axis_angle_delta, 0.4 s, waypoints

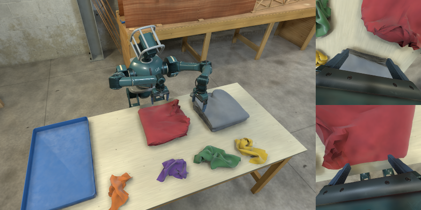R 340 7 937, 0 0 -100, 0 -100 0, 110. L 534 224 1003, 4 -1 -100, -99 -12 -4, 110. Base. Camera 1342 -356 1938, -67 23 -70, 33 95 0

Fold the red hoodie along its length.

right position: 0.0 0.0 0.0
left position: 1.3 -5.8 -1.7; rotation: 0.03 0.03 -1.00 26.1
